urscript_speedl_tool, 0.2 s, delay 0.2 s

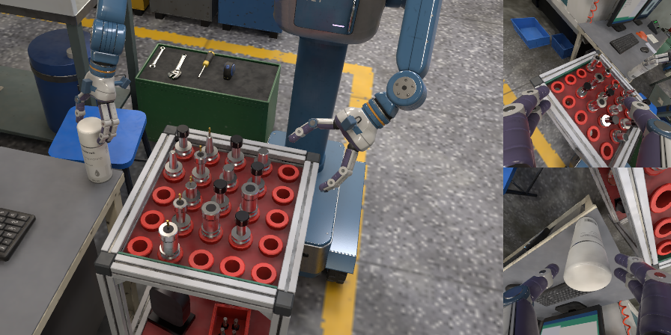R -339 875 995, -23 94 -25, 74 0 -67, 82, tips 0 -51 146, 12 48 147, -12 48 147. L 169 764 794, -72 67 -19, -51 -33 80, 109, tips 0 64 146, 12 -63 147, -12 -63 147. Camera 1038, 4 70 71, 100 -6 0

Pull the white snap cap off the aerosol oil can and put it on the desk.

speedl(in_tool([0.002, 0.003, 0.000, 0.00, 0.00, 0.00]), a=5) # right
rq_move(122) # right
set_thumb([0.000, 0.015, -0.005]) # right
set_index([0.000, -0.012, -0.005]) # right
set_middle([0.000, -0.012, -0.005]) # right
speedl(in_tool([0.000, 0.000, 0.000, 0.00, 0.00, 0.00]), a=5) # left
rq_move(34) # left
set_thumb([0.000, 0.000, 0.000]) # left
set_index([0.000, 0.000, 0.000]) # left
set_middle([0.000, 0.000, 0.000]) # left
